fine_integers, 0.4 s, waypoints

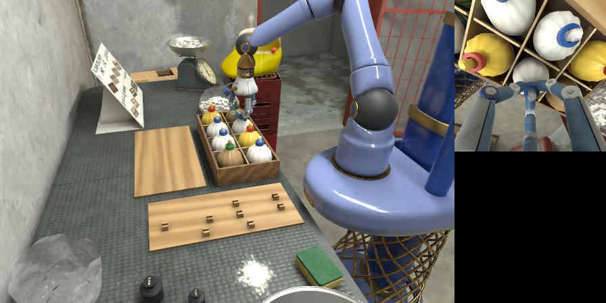R 306 -368 116, 3 0 -100, 2 -100 0, 20, tips 0 -17 146, 18 10 146, -14 8 146. Base. Camera 591 661 632, -18 -83 -53, -98 22 -1
30644,-36816,11589,-31387,-373,-439,2024,0,-1726,14558,1788,1036,14587,-1409,846,14556,0,0,0

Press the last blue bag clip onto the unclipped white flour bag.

30728,-36764,12144,-31375,-368,-269,620,0,-814,14079,290,337,13895,5,183,13874,7,10,0
